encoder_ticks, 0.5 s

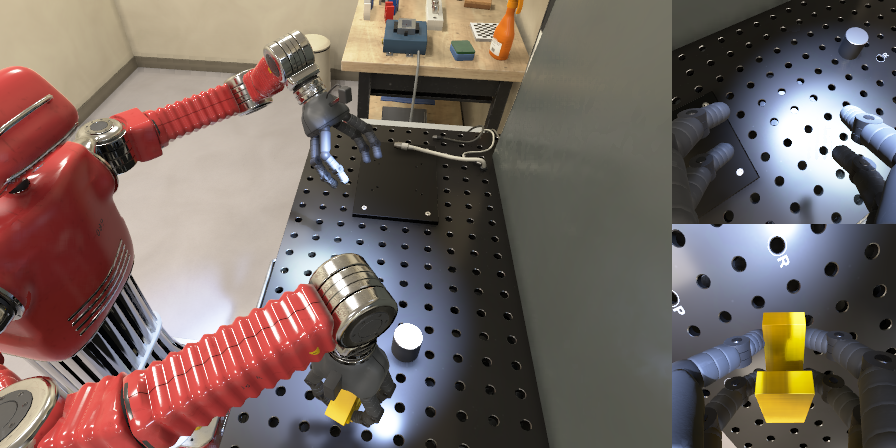R joints 126 25 -101 61 107 -99 57, 669 -209 106, 2 -3 -100, 93 -37 2, 23, tips 18 -19 146, 18 20 146, -18 20 145, -18 -20 145. L joints 101 50 -52 104 -97 85 -71, 629 201 191, 57 -39 -72, -56 -83 0, 85, tips 18 51 147, 18 -50 147, -18 -50 147, -18 50 147. Torso joints 240. Camera 683 -441 703, -10 68 -72, 99 14 0
3484,2334,894,2743,3268,919,2697,23,18,-19,146,18,20,146,-18,20,145,-18,-20,145,3198,2611,1461,3234,945,3014,1241,85,18,51,147,18,-50,147,-18,-50,147,-18,50,147,240

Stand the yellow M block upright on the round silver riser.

3433,2393,989,2792,3302,1090,2734,8,18,5,135,18,-14,129,-18,-14,128,-18,13,129,3198,2612,1461,3234,945,3014,1241,85,18,51,147,18,-50,147,-18,-50,147,-18,50,147,240
